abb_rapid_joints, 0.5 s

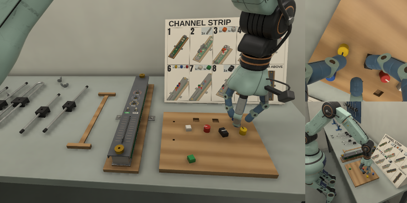R joints 30 37 92 6 45 -143, 457 -270 63, -1 1 -100, -34 94 1, 30, tips 0 -23 147, 20 12 146, -20 12 147. Torso joints 280. Base. Camera -8 -226 404, 76 34 -56, 38 -92 -5
MoveAbsJ [29.8,37.2,92.0,5.6,45.0,-143.4], vmax, fine, tool0;
g_MoveTo 30.2;
Set_thumb [0.0,-23.3,146.6];
Set_index [20.0,11.6,146.4];
Set_middle [-19.6,11.8,146.9];
Set_torso [280.0];
Set_base [0.0,0.0,0.0];

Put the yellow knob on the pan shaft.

MoveAbsJ [30.5,40.7,88.3,5.4,44.5,-143.8], vmax, fine, tool0;
Set_index [20.5,11.7,146.5];
Set_middle [-19.4,11.8,147.0];
